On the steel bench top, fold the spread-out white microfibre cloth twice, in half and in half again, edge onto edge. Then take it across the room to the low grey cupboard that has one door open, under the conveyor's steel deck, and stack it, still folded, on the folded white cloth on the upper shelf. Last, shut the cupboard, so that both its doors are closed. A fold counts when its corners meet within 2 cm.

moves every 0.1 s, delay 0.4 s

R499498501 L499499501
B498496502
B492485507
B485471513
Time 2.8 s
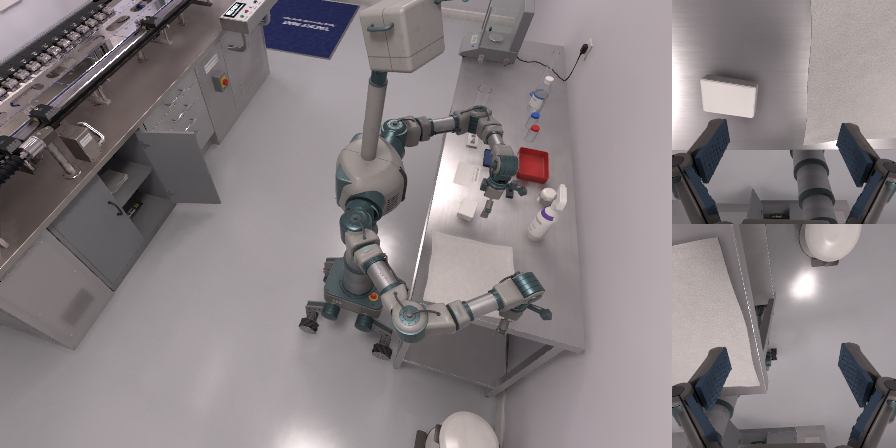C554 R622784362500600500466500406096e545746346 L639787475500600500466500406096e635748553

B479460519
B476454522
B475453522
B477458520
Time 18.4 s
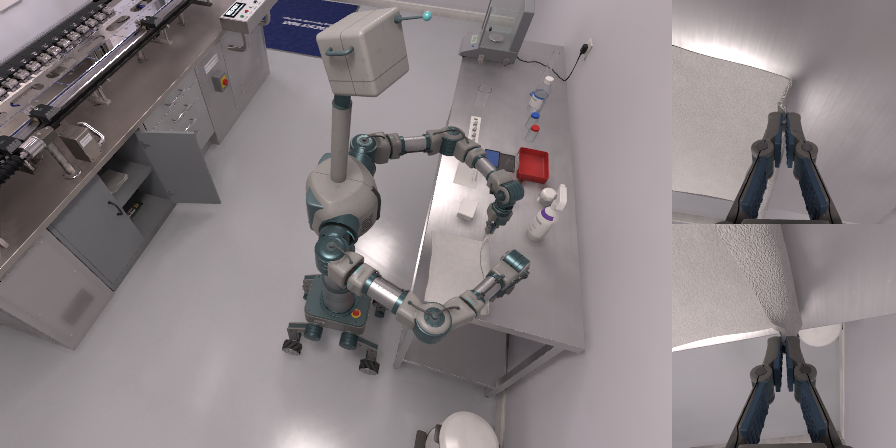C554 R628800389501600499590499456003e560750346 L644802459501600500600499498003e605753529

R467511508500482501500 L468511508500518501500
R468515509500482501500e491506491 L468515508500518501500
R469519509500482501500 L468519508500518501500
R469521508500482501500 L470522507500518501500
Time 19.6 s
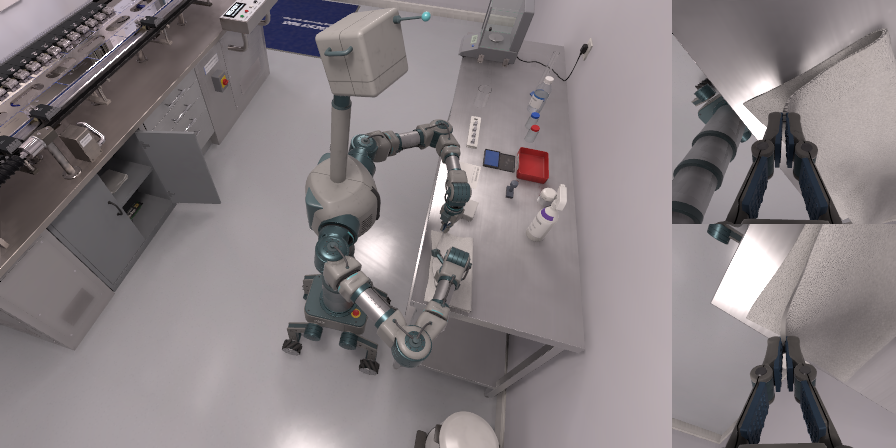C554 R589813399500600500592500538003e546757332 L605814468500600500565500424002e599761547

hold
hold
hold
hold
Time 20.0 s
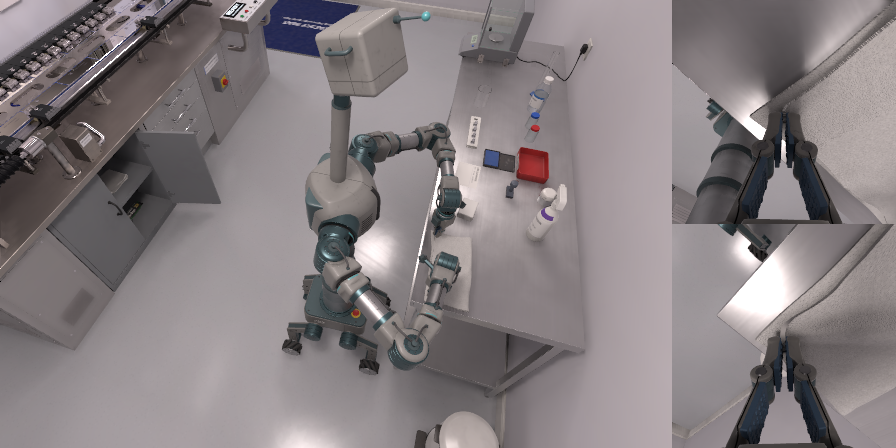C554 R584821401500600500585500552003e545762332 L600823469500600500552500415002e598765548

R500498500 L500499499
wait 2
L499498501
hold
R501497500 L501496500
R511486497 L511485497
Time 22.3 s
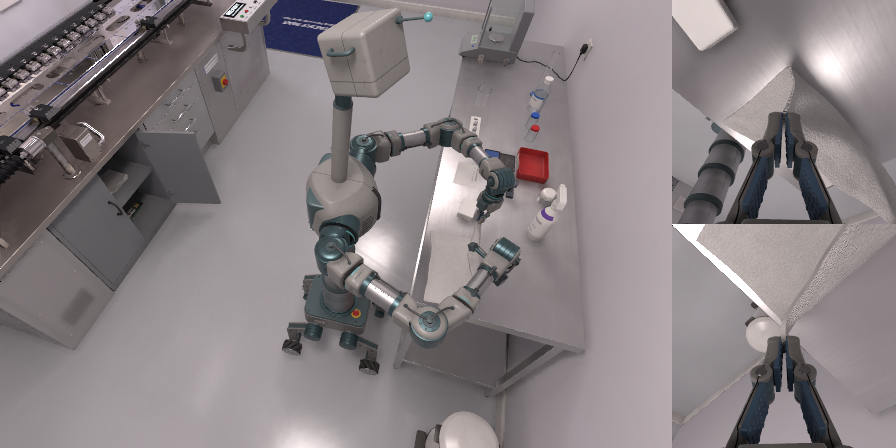C554 R617789393500600500585500552003e556746342 L633790463500600500552500415002e603748536

R467524508 L466524508
R469529507 L469528507
R473530506 L474531506
R479530505 L480531505
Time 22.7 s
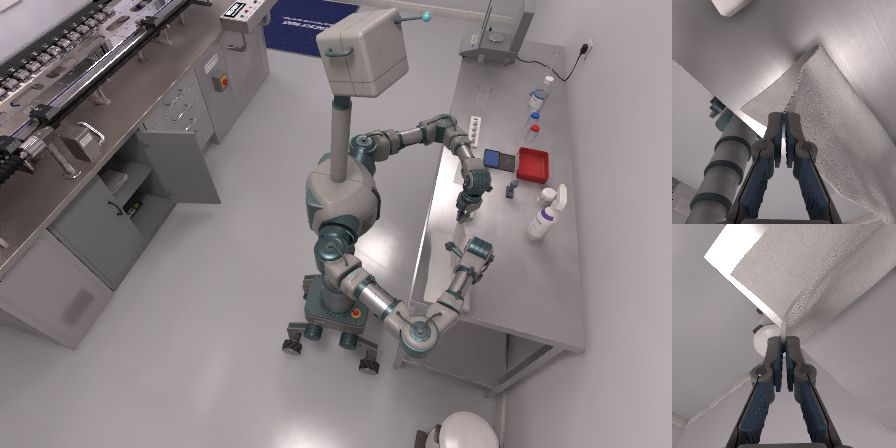C554 R599795397501600500585500552003e550748335 L615796467501600500552500415002e601751544

R484528504 L484528504
R487527503 L487527503
R489524502 L489524503
R493514501 L493514502
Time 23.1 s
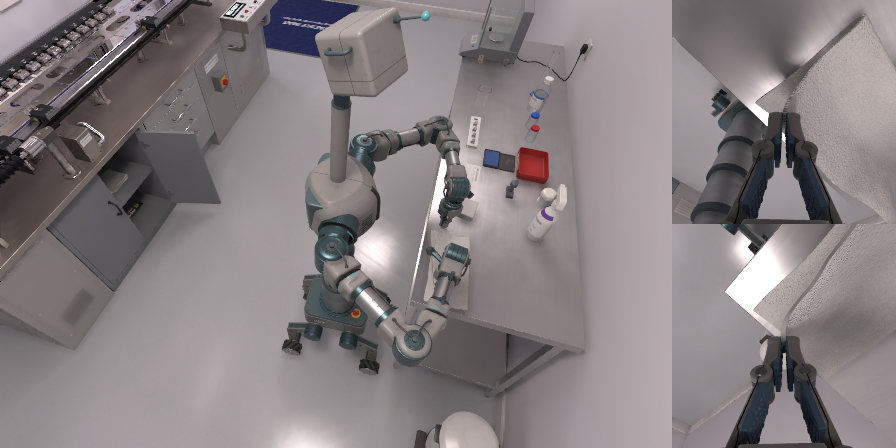C554 R587808400500600500585500552003e546754332 L602810470500600500552500415002e598757549

hold
L498499500
R499499500
hold
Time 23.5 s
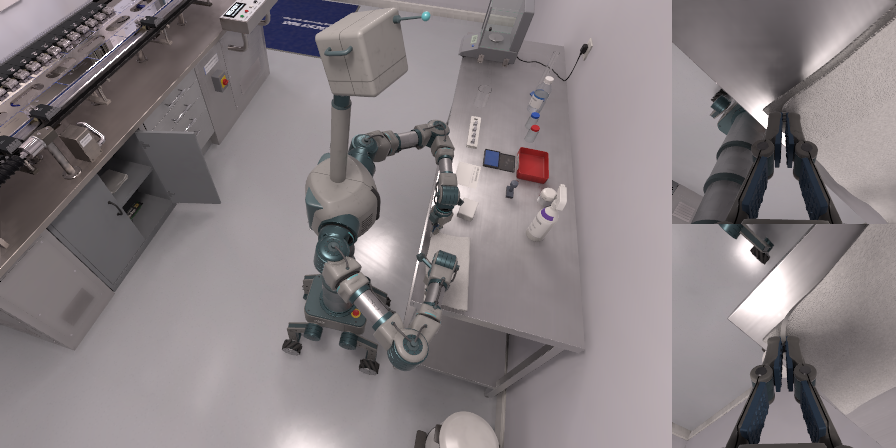C554 R582820401499600500585500552003e544761331 L597821472499600500552500415002e597764550

hold
R496498499500500500513 L498499503500500500513
R494498497500500500523 L496499506500500500523
R491499495 L493498508
R488498493500500500521 L492497511500500500522
R485493491 L490493514
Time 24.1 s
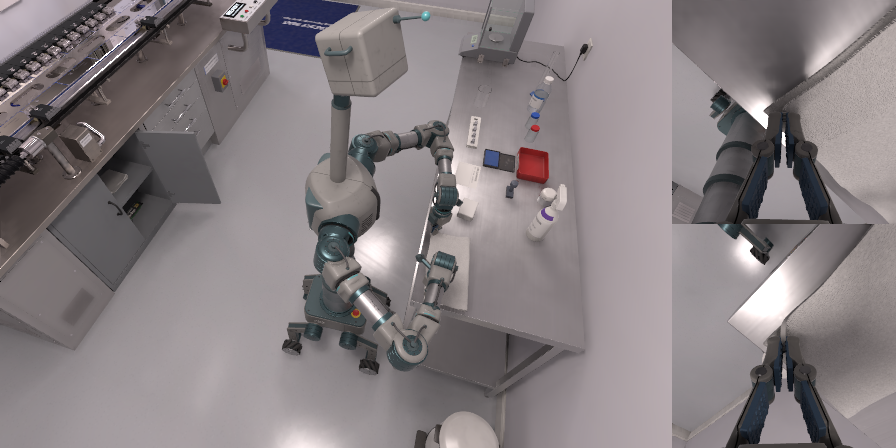C554 R582821401500600500585500552003e544762331 L597822472500600500552500415002e597764551

R486487491500499500516 L490488515500500500516
R498481497499496501500 L492483511500503499500
R513477504499492501500 L495480506499507499500
R529478511499488502500e526486517 L499483503498511499500
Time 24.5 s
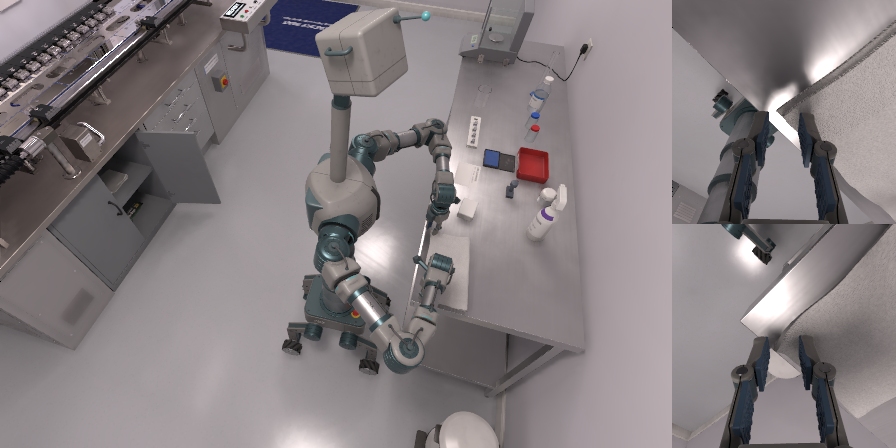C554 R578820399500600500585500552034e541761329 L595821475500600500552500415034e595764554

R539481515499485503500 L500488501498514499500
R542483518498483503500 L500490500498516498500
R541484520499483503500 L500491500498516498500
R537487524499484502500 L500492499498515498500
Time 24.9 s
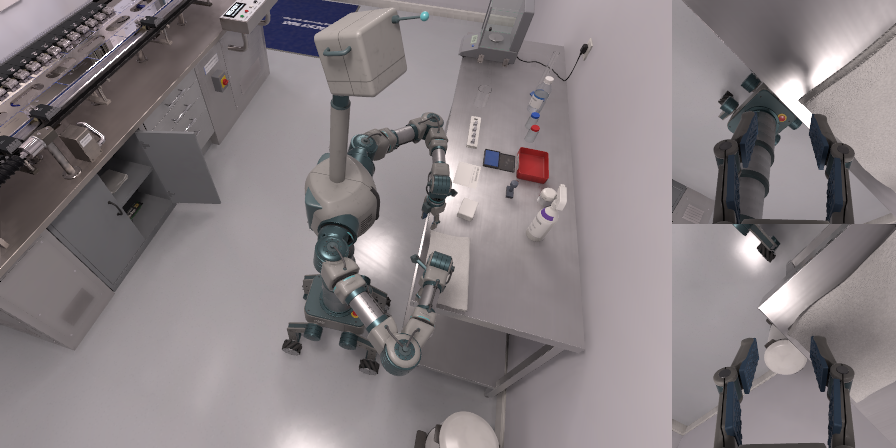C554 R578813397499600500582501557050e540758328 L592815480501600499547499412050e592761559

R533491529499486501500 L501494497498513498500e500495501
R526497537499488501500 L502496494498511499500
R521501543499489501500 L503498492498510499500
R518504546499490500500e525500547 L504500491498510499500
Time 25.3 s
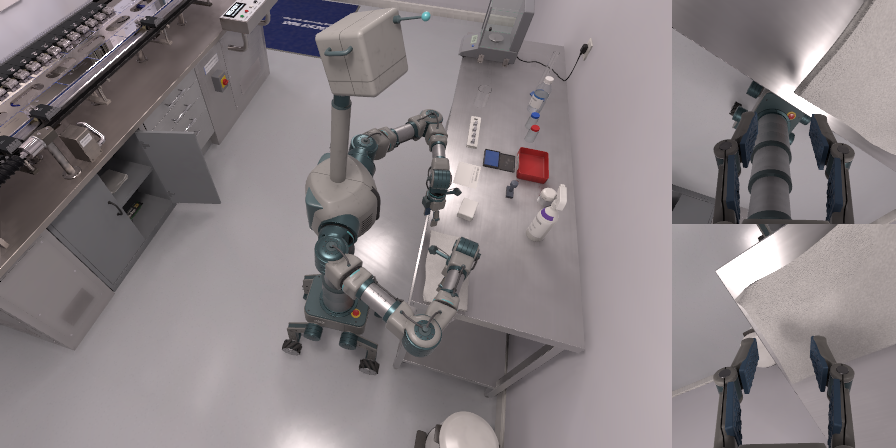C554 R596806405494600497565506576050e555753340 L592811480503600495526495404050e591759561

R517505547499490500500e522500549 L504500490498509499500
R516504547500490500500e519502551 L504500490499509498500
R515504547500491500500e515503552 L504500490499509498500
R516504546500491500500e512503555 L504499490498509499500
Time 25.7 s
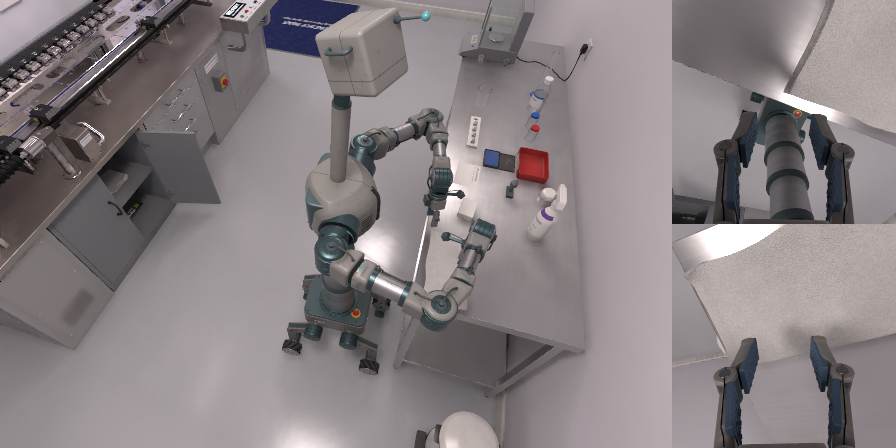C554 R608804418492599494551509586050e568752358 L593809478503600492510492401050e591758561

R516505546500490500500e509503559 L504499490498509499500
R515505546500490500500 L504500490498509498500
R514505543500491500500 L503500491499508498500
R508502526500494499500 L501499494499505499500
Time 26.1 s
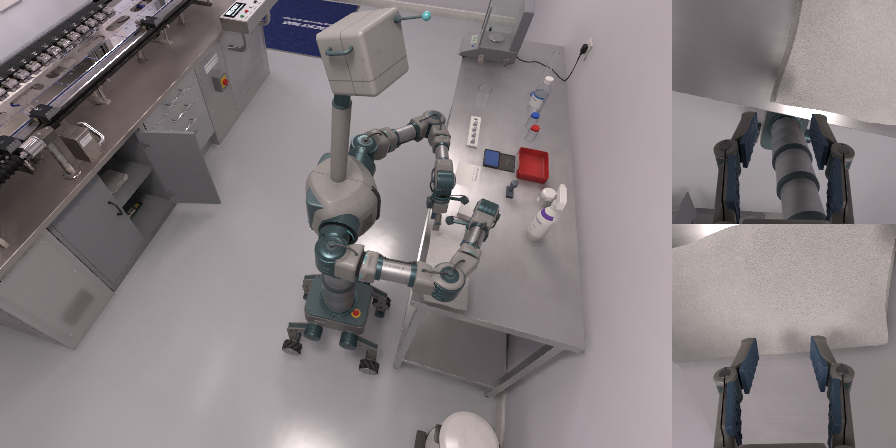C554 R617806441490599491535512593050e576752380 L596810473504599489493489401050e593758558

R501500508
hold
hold
hold
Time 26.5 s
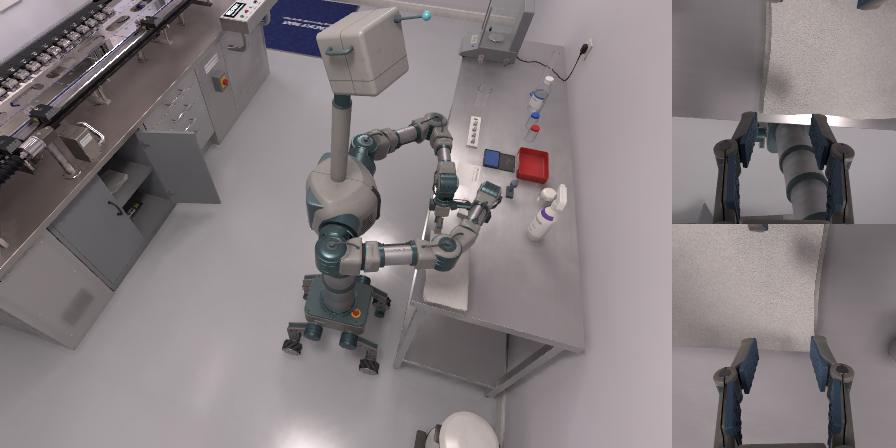C554 R625809461489599489521513597050e578754406 L598811470504599486480487403050e595759555

hold
hold
hold
hold
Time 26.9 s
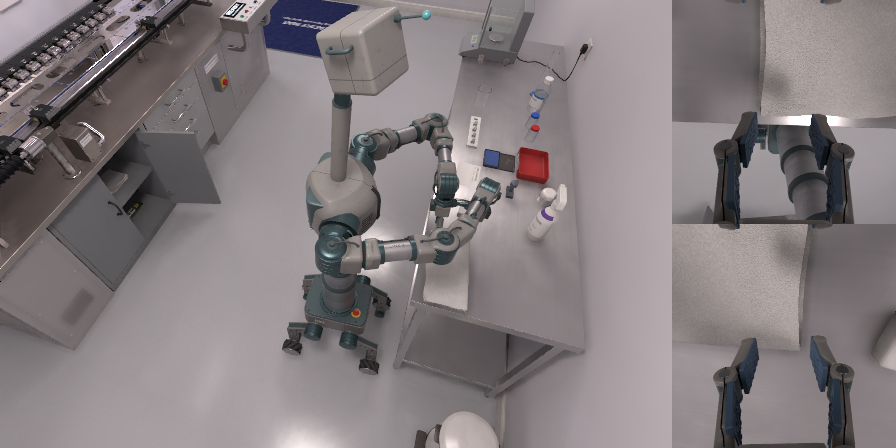C554 R625809463491599489519513597050e578754408 L598811469504599485478487403050e595759555

hold
R503517497500503500500 L501516502501502500500
R506534495499506500500 L503533505501505500500
R504531496499505500500 L503530504
R501518499 L501518502500501500500
R498507499 L498507500
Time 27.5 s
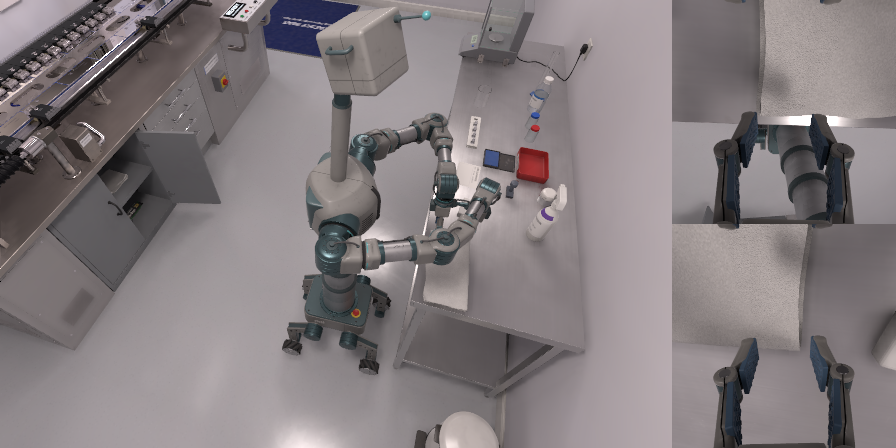C554 R625809464491599489519513597050e578754408 L598811469504599485478487403050e595759555

L497501499
R498498498
hold
hold
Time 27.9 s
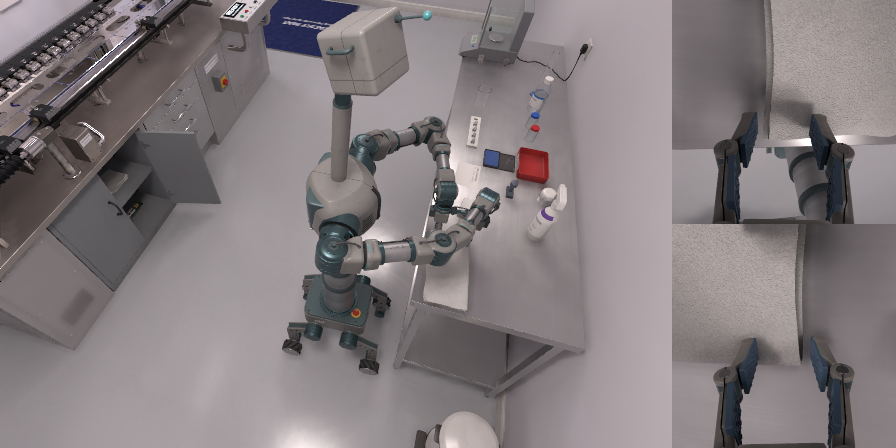C554 R628822463489599489525514596050e577761412 L600823471503599486474487404050e593765556

hold
hold
L499498499
R498498499
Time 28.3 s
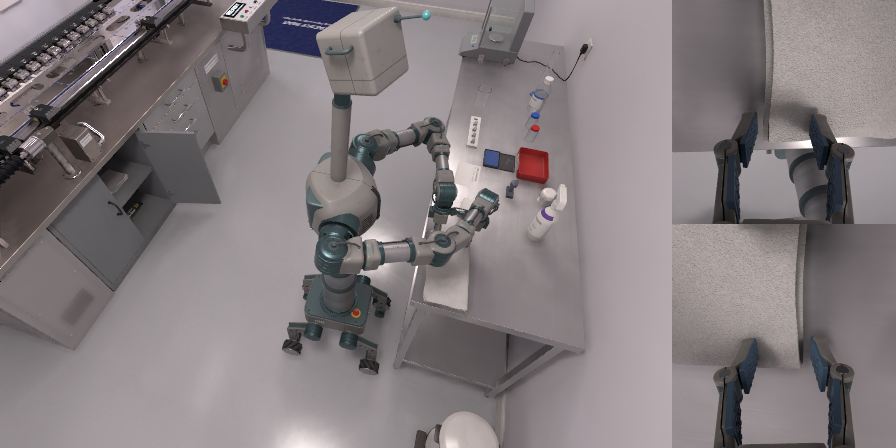C554 R628822462490599489525514596050e577761411 L600824471503599486474487404050e593765556

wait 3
R498500499 L499500499
R498501498 L499501499
R497501498 L498501499
R497501499 L498501499
R498501499 L499501499
R498500498500500500490 L499501498500500500490
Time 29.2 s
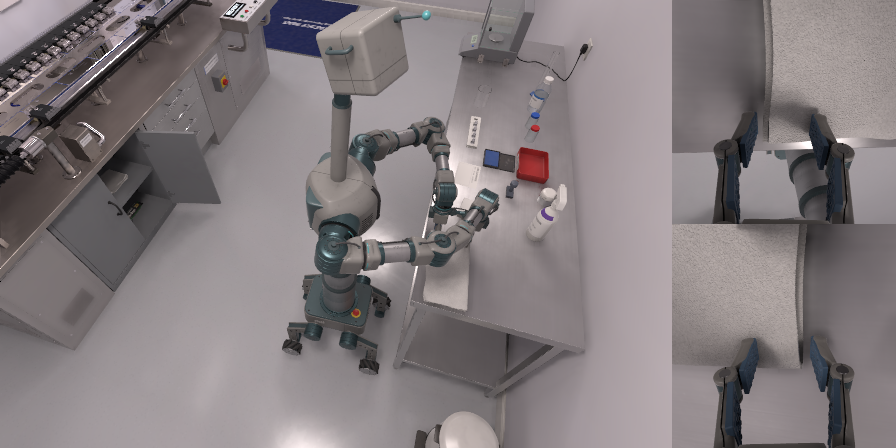C554 R628823462490599489525514596050e577761411 L600824471503599486474487404050e593765556

R498500496 L498500496
R497500494500500500484 L498499495500500500483
R497501493 L498500494
R497501493500500500490 L498501494500500500490
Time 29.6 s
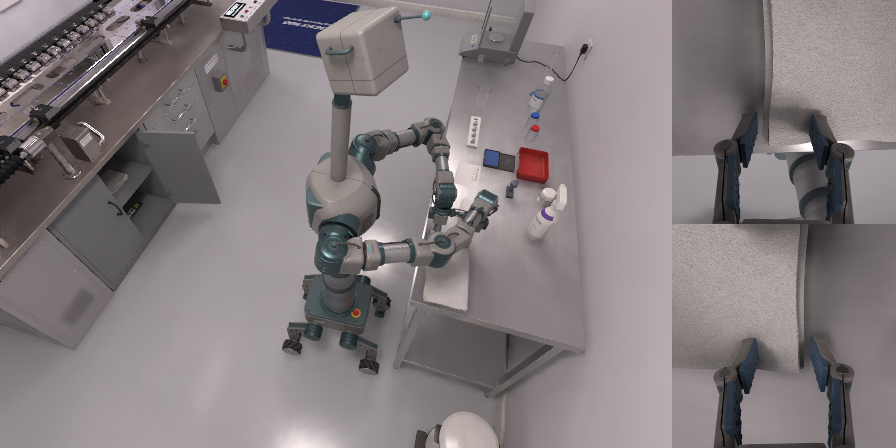C554 R627824462490599489525514596049e577762411 L600825470503599486474488404049e593766556

R498501493500500501490 L498501495500500500490
R498501494500500501490 L498501496500500500490
R498501495500500500490 L498501496501500500490
R498501495500500500492 L498502496501500500492
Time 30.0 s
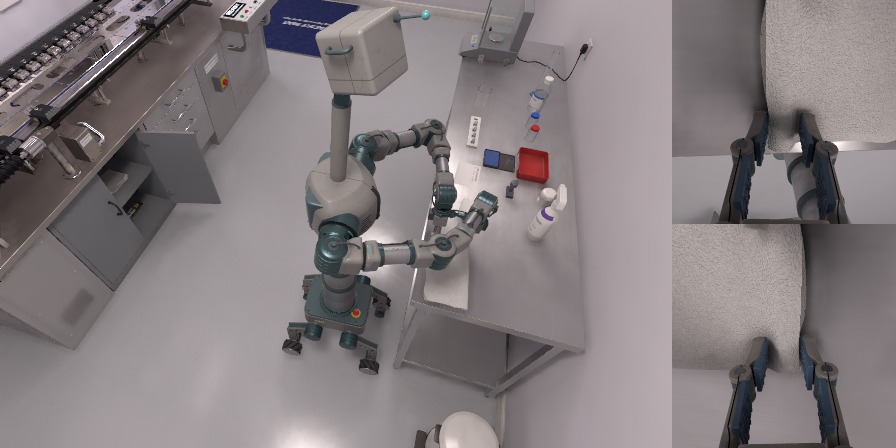C554 R627824461490599489525513596029e577762408 L599825468503599486474487404027e594766555

R498501494500500500493 L498502496501500500494
R498501495500501500495 L498502496500500500495
R499501497501501500495 L498502497500500500495
R499501498501500500495
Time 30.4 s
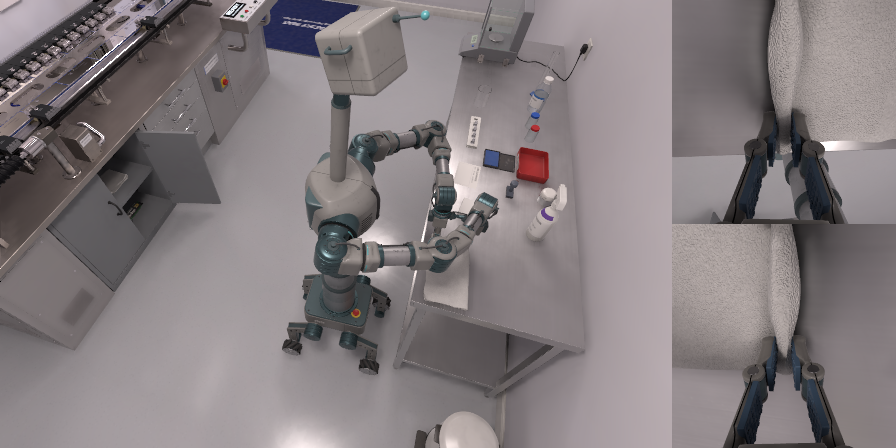C554 R626824459490599489525514596011e578762406 L599825467503599486474487404010e595767553

hold
hold
R497489487501500499500 L496489488502499500500
R494477475503501499500 L493477476503499500500
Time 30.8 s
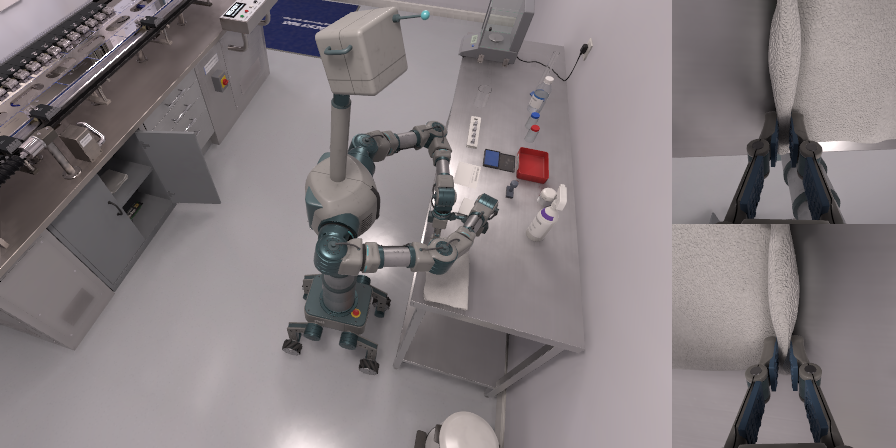C554 R626824458489599489525513596009e578762405 L599825466503599485474487404009e596767552

R493470470504501499500 L492471470504500499500
R493469471504500500500 L492470471504500499500
R493468472504500500500 L492469473504500499500
R493468473504501499500 L492469474504500499500
R494469473504501499500e494485470 L493470474504500499500
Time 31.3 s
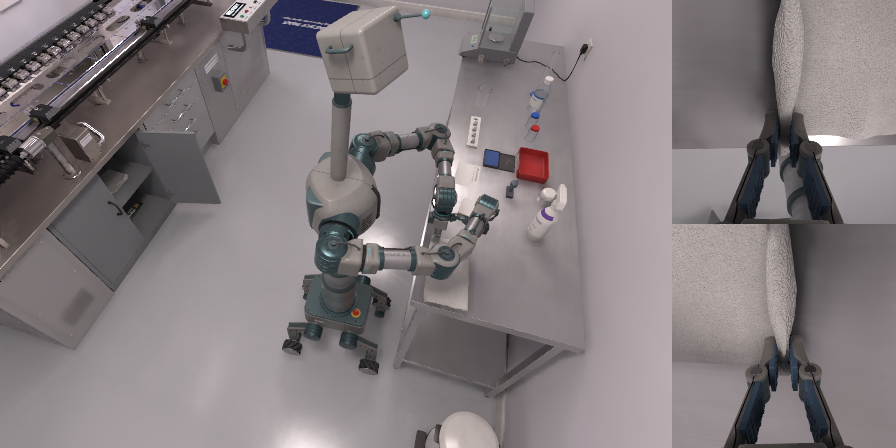C554 R625819453491599491525511596009e578760396 L598820461503599487474489404008e599765545

R494471473503500500500 L493472473504500499500
R493472471503500499500 L492474471504500499500
R492477468504501499500 L491478469504500499500
R492490465504501499500 L491491466503500499500
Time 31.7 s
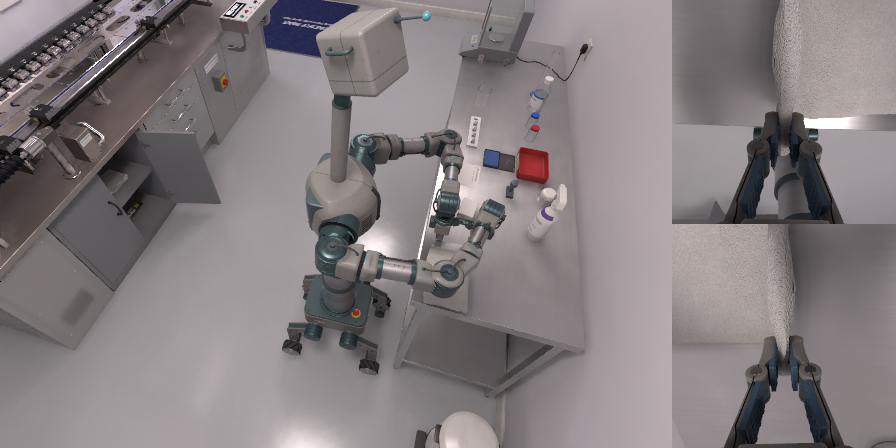C554 R622806441492600497526505597009e576755380 L595807448505600493474495403008e605758529

R492504464504500499500 L491505464503500499500
R492514465504500499500 L491515465504499498500
R492519467504501499500 L491520467504499498500
R493523470504501499500e481514473 L492525471503500499500
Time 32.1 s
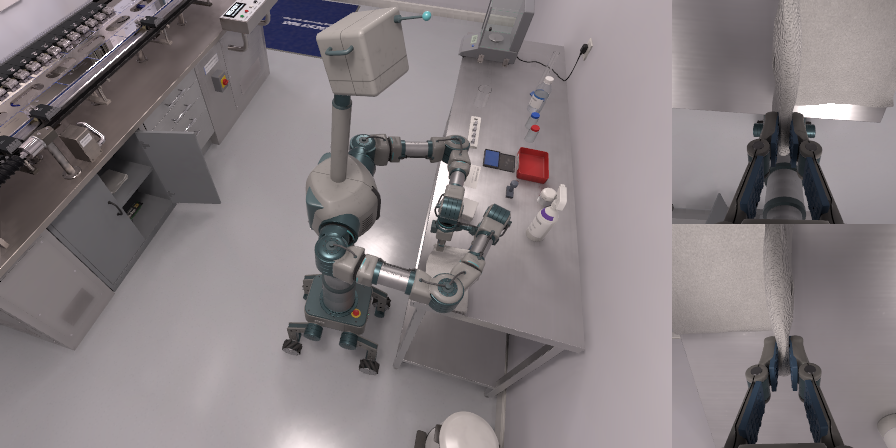C554 R619795428494600502526499597009e572750366 L592796436506600500474501403008e607751512

R493526473504500499500e482515477 L493527474502500499500
R494527477504500499500e483515480 L494528478502500499500
R495527481503500499500 L494528482503500499500
R496525486503501499500 L495527486502500498500
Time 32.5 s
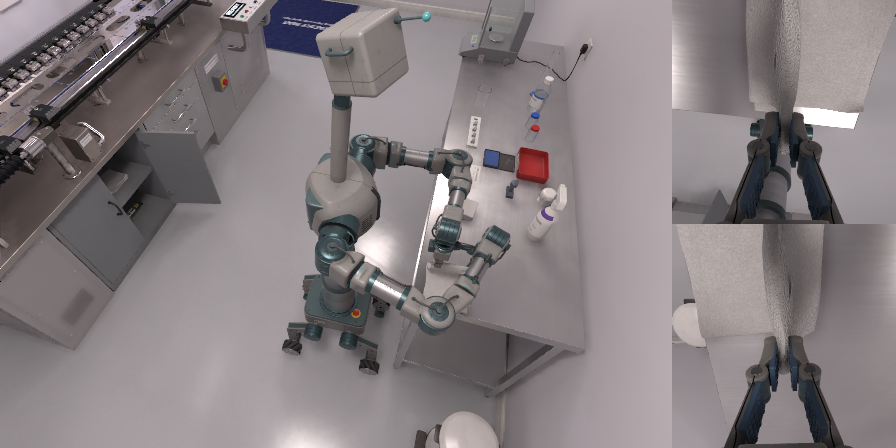C554 R616801413495600508526493596009e564756351 L589802420508599506476508403008e605752493

R497521490 L497523490501500498500
R498513495501500499500 L498514496
hold
hold
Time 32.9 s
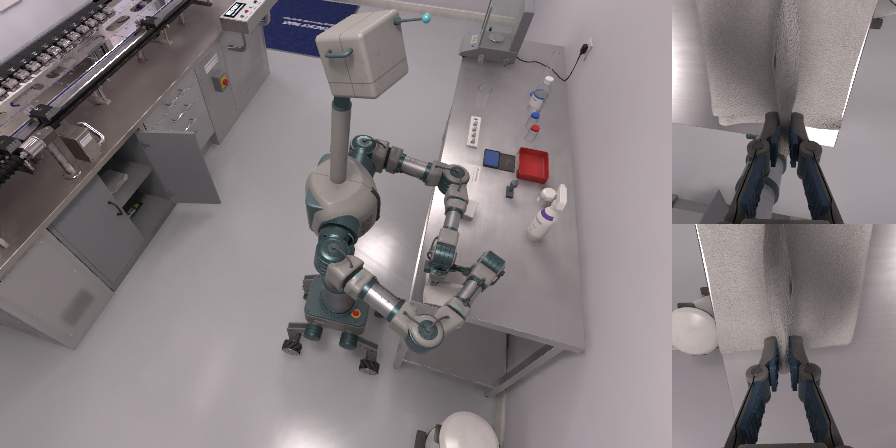C554 R613814402496599514526488596009e556762342 L586814409509599512476514404008e600758480

hold
R499499500500500500510 L499500501501500501511
R499499498 L498499498500500501500
R498499495499500500515 L497499495499500500521
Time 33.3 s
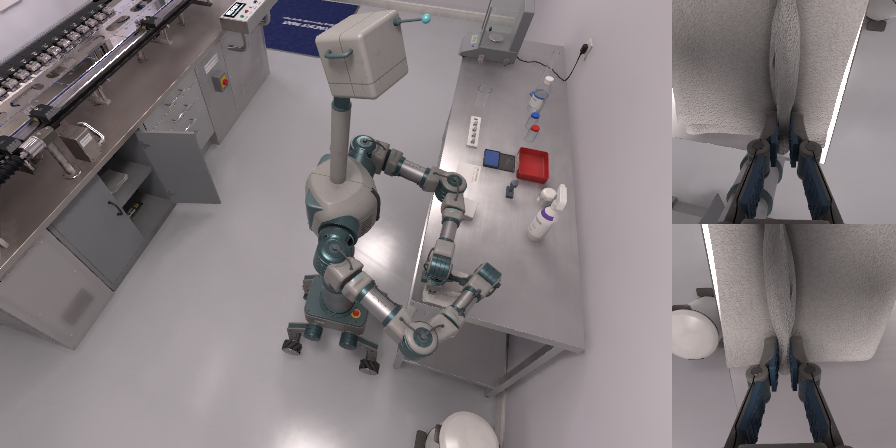C554 R613820399497599516527485595009e553765340 L586821406511599513476515404008e598761476

R497497492497500500500 L497497492497500500500
R495493489495500501510 L496494489495501501528
R495485487493499502500 L495486487492501502500
R496478487491501502510 L496479489491501503522
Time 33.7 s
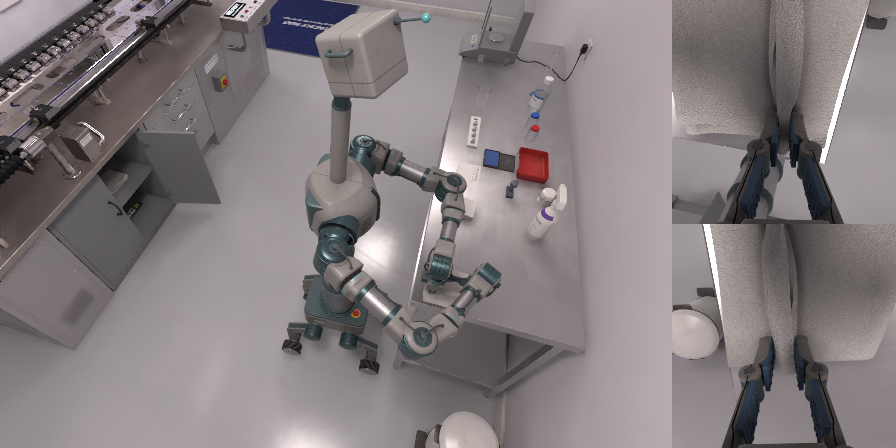C554 R613820398497599516527485595019e553765339 L586821406510599513476515404008e598761476

R497478492492515501500 L501477505493503501500
R498482498494530500510 L506479523495505499510
R499486501496539498500e500491499 L509483534497506499500
R499489502497544497506 L511485539498506498511
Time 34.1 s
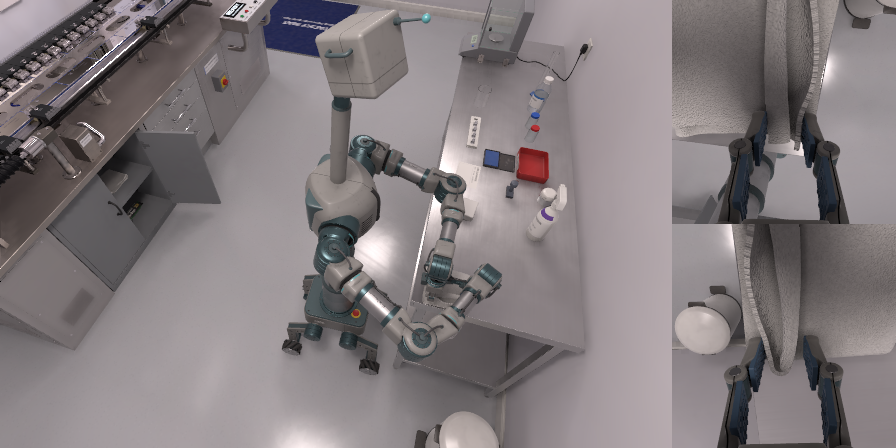C554 R611817393496599509526492596037e552763338 L584819401508599506475508404036e598760475

R497491502497546498500 L513488539499507498500
R495493502498546499500 L514491539499508498511
R493495503499546499500 L517494538499508497500
R491497503500546500504 L518495537499508497511
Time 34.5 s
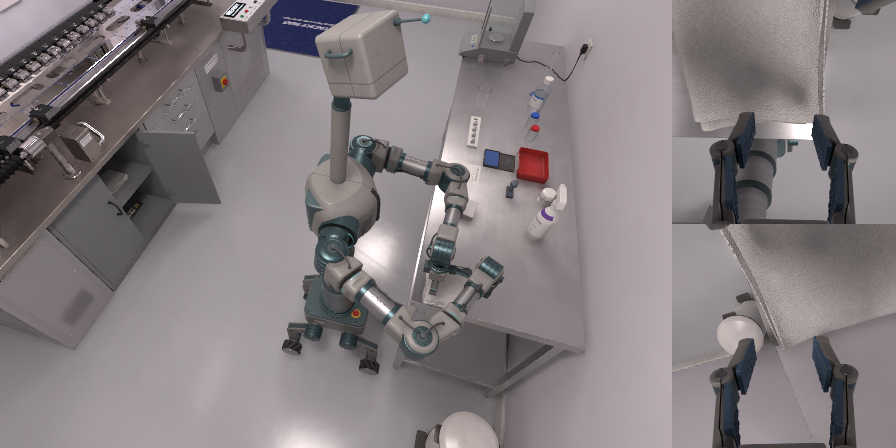C554 R611810391498600502561500579054e552758338 L586810408508600497468500405054e603757486

R491497503500546500500e498499498 L519495537499508497500
R491497503499546500500 L520493535499508497508
R489497504499546500500 L521489531499509497500
R487499504500546500500 L522484526498509497504
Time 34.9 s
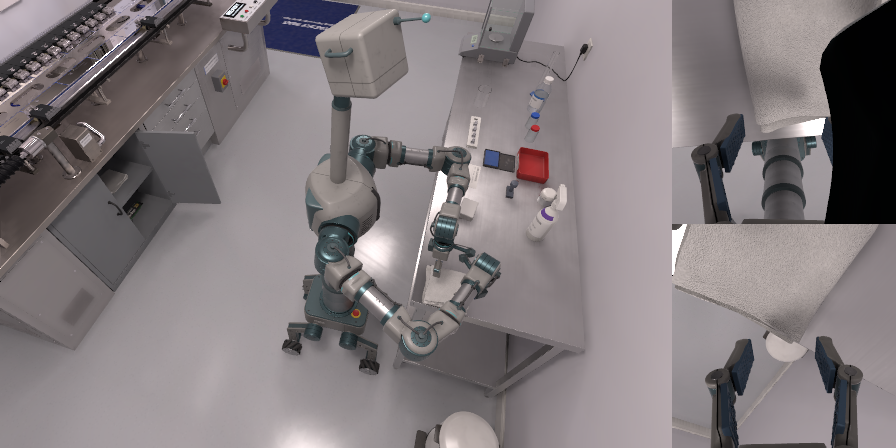C554 R609807391501600500598499520059e551758337 L593806424512599492458498409073e606754505

R484500504500547500500 L524478521498508496500
R482500504500546500500 L527473516499508496503
R482500504500546500500e494500495 L528470512499509497500
R482500504500546500500 L527471510498508497500
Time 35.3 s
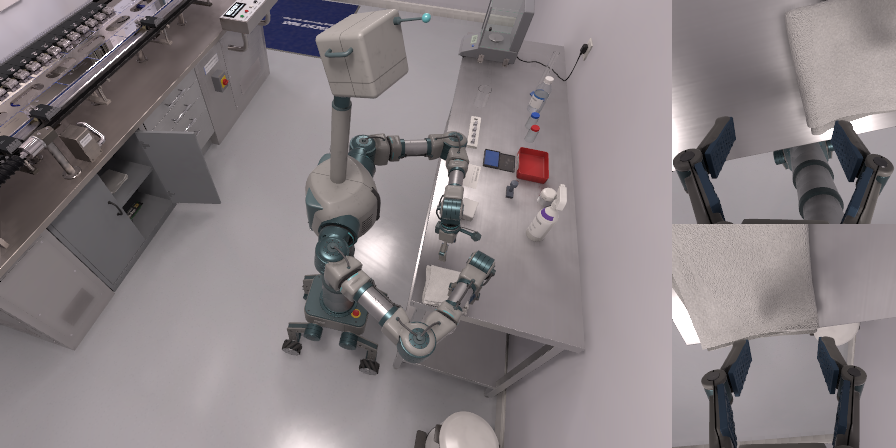C554 R605806392501600500588499452063e550758335 L602803439515598488446498416088e606753523

R482500504502546500500 L524473509498507497500
R481502504504546499500 L519479508499506497500
R482502504506545496500 L510487505
R483502504508544493500 L502495501
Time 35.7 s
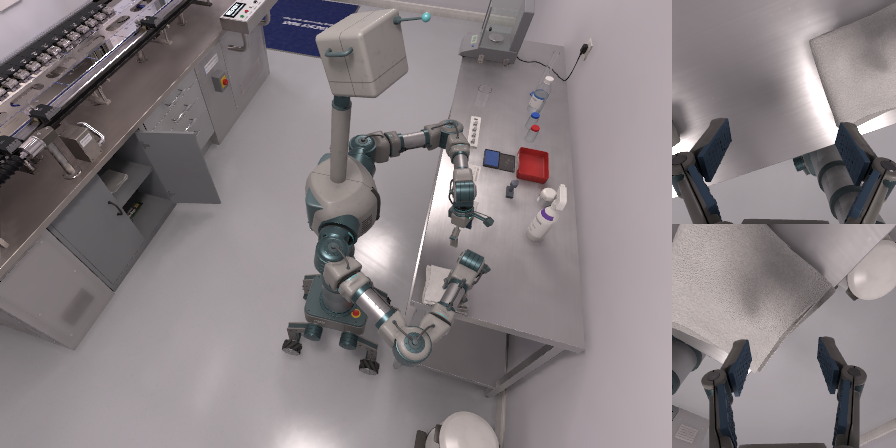C554 R598807394501600500535500406063e547759333 L614792446518597483435499424094e604748534

R484502504509545492500e478506487 L499498500
R484503504510545492500e479506489
R484503505510544492500e480507489
R485502504509541493500
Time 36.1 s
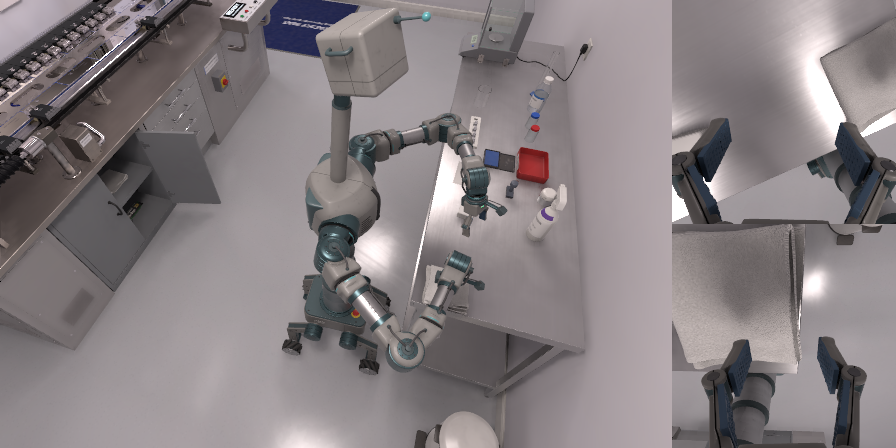C554 R590808396505600504466506406063e541761329 L622784449520596479429500430094e603745538

R490500503506525496500
R496499502503509499500
hold
hold
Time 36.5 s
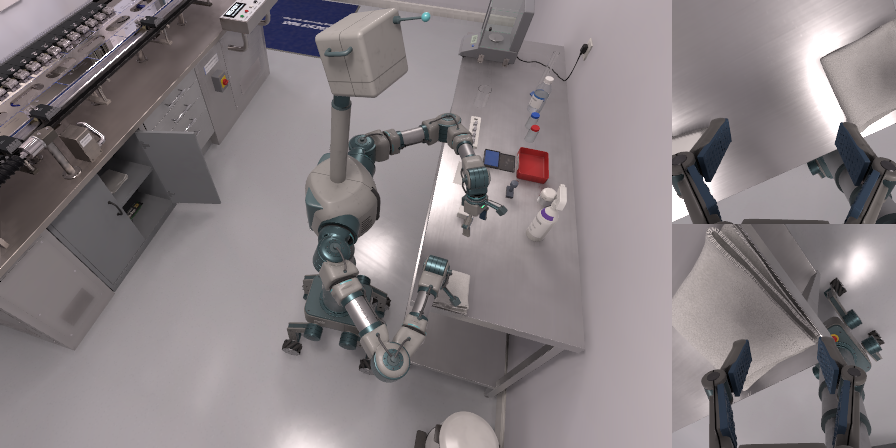C554 R583810397523597510417525450063e531764324 L622784449520596480429500430094e603745538

hold
hold
R500499502
L499499502
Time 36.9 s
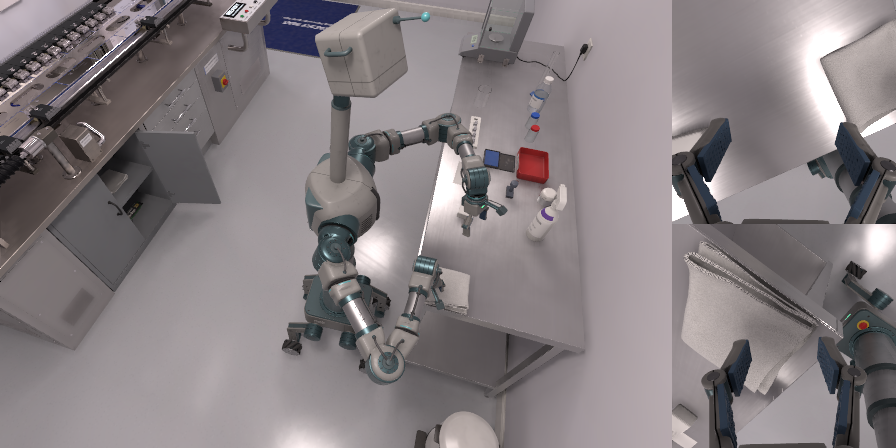C554 R581811398528595509409530472063e529766323 L622784449520596480429500430094e603745538

R500499502
hold
hold
hold
R499512499499500499500
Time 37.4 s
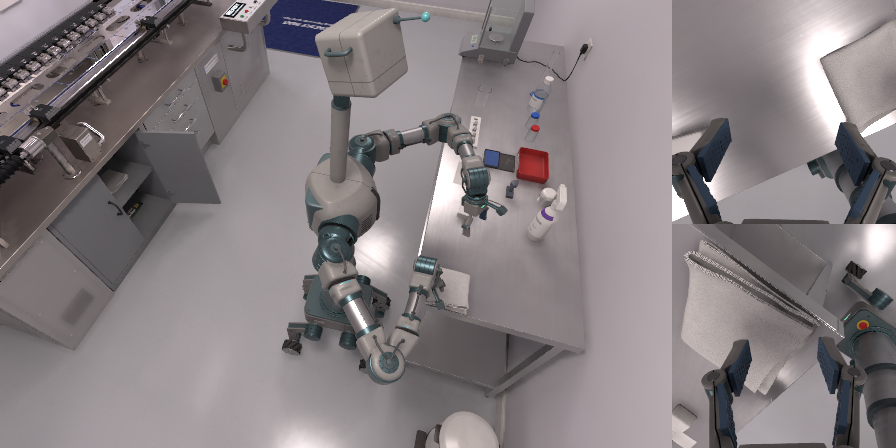C554 R581811398528596510409530472063e529766323 L622784449520596480429500430094e603745538

R499525499
R498524499
R499515500
R499507501
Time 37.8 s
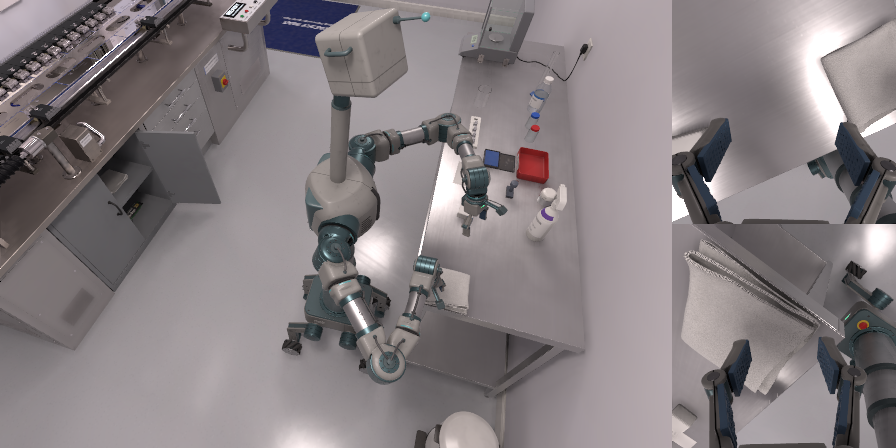C554 R581811398528595509409530471063e529766323 L622784449520596480429500430094e603745538

hold
hold
hold
R499499500
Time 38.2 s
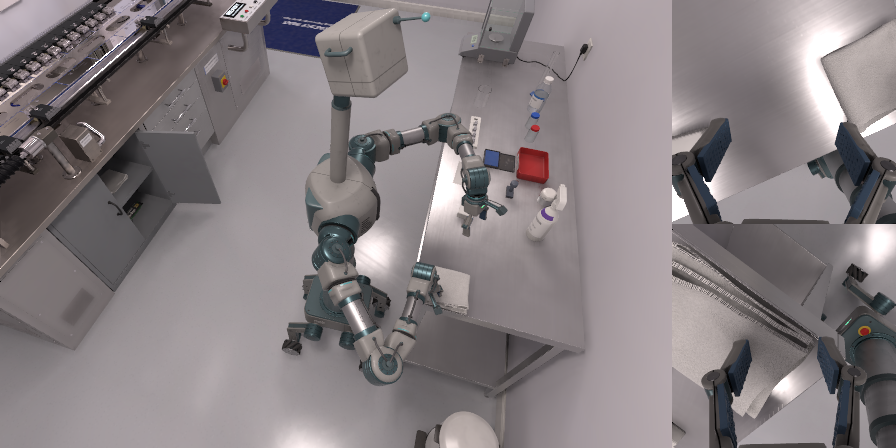C554 R581821398529595509409530471063e528771323 L622784449520596480429500430094e603745538

R499500501
R499500501
R500500501
R501501501499500500491
R502501502
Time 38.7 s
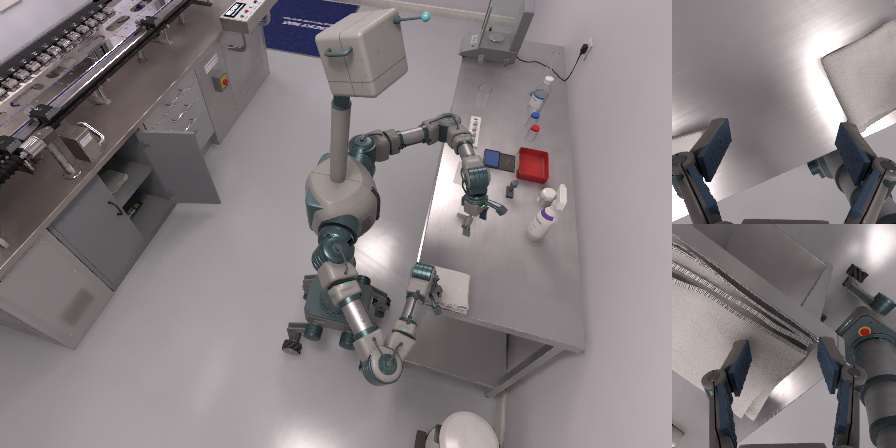C554 R581821398529595509409530471063e527771323 L622784449520596480429500430094e603745538

R503500502500500500481
R504500502
R504500502500500500490
R504501502500500500490
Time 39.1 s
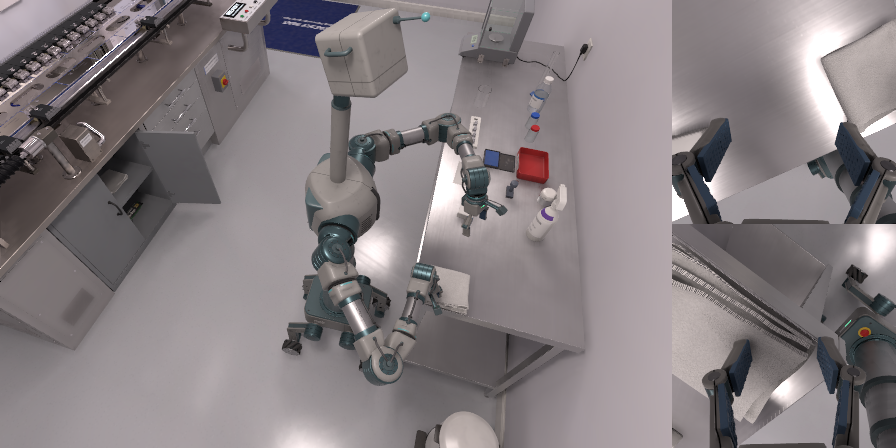C554 R582822398529595508409530471058e528771324 L622784449520596480429500430094e603745538

R504502502500500500490
R504502502500500500490
R503501502500500500490
R503501502500500500490
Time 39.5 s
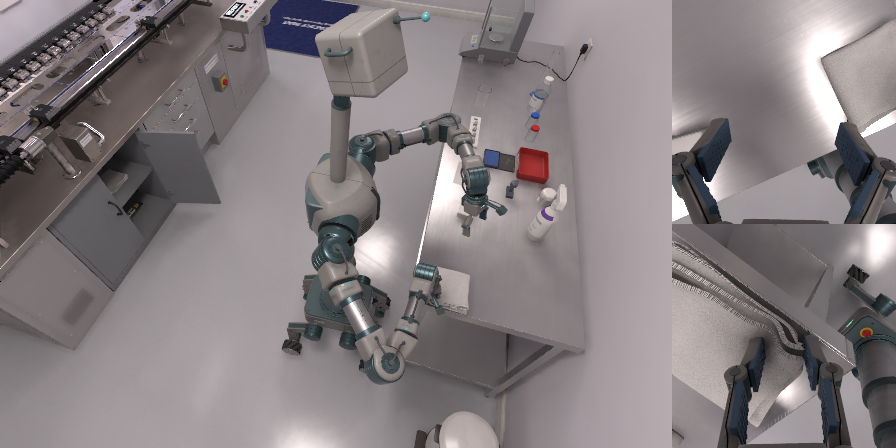C554 R584823398528596508409530471037e529772324 L622784449520596480429500430094e603745538

R503502502500500500490
R503502502500500500491
R502502501499500501492
R500502501499500501493
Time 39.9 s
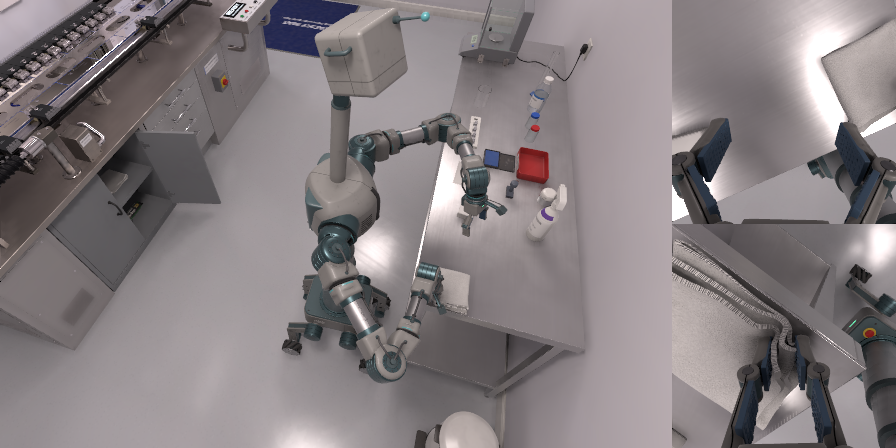C554 R586823399529595509409530471018e531773325 L622784450520596480429500430094e603745538

R500502501500500500493
R500502500500500500494
R499502500
hold
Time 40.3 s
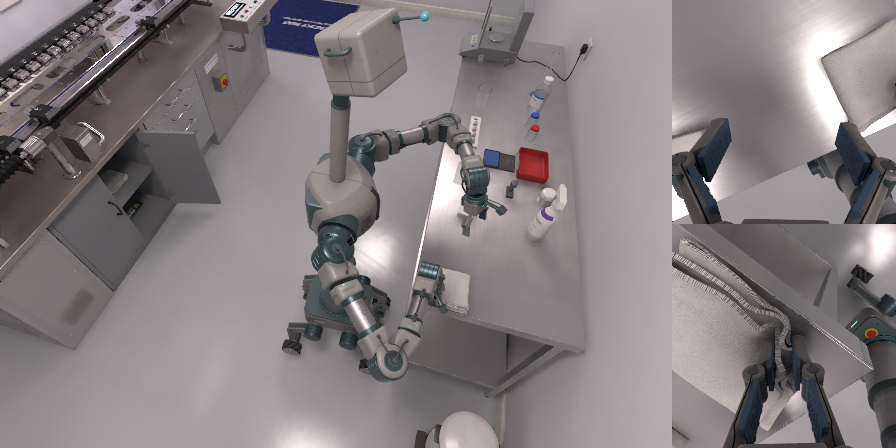C554 R587823400529595508409530471013e532773326 L622784450520596480429500430094e603745538

hold
R506483502
R512467504
R515460506
R514458506
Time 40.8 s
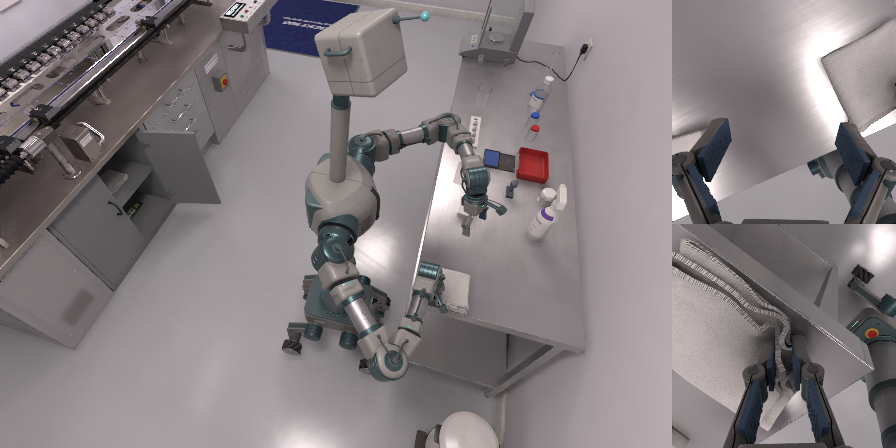C554 R587823400529595508409530471013e532773326 L622784450520596480429500430094e603745538

R514457506
R514457506e517478508
R514458506e517477509
R514459505
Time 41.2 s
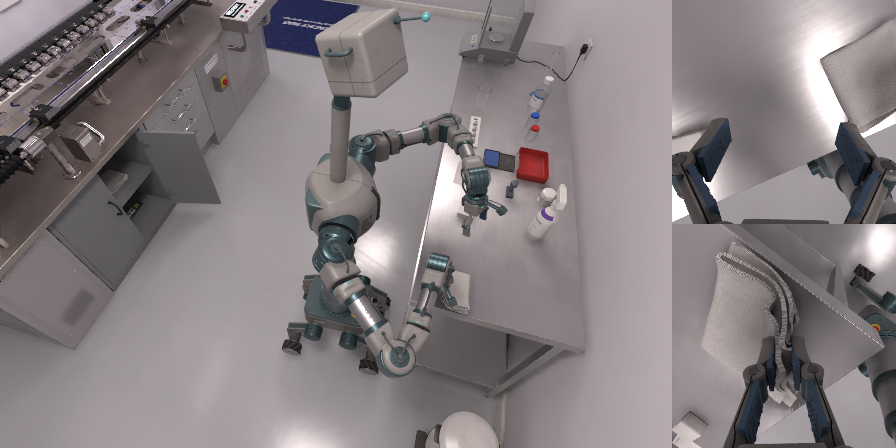C554 R592810401529595508409530471012e537768328 L623784449520596480429500430094e603745538

R511459499
R509458492500500500500
R506459486
R504462483
